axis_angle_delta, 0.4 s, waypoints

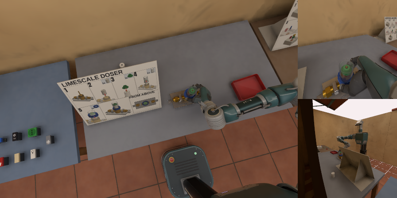R 507 -11 78, 39 38 -84, 71 -71 0, 49, tips 16 15 124, 24 80 125, 5 80 125, -9 41 57, -21 41 52. Base. Camera 324 248 832, 27 -5 -96, -24 -97 -1

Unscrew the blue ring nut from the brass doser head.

position: 0.0 0.0 0.1; rotation: 0.01 0.01 1.00 17.6; gripper: 3.5; thumb: 0.2 3.1 -0.8; index: -0.2 -1.8 -0.3; middle: 0.0 -1.9 -0.5; ring: -0.1 0.2 -0.1; little: 0.0 0.1 -0.2
base: 0.0 0.0 0.0
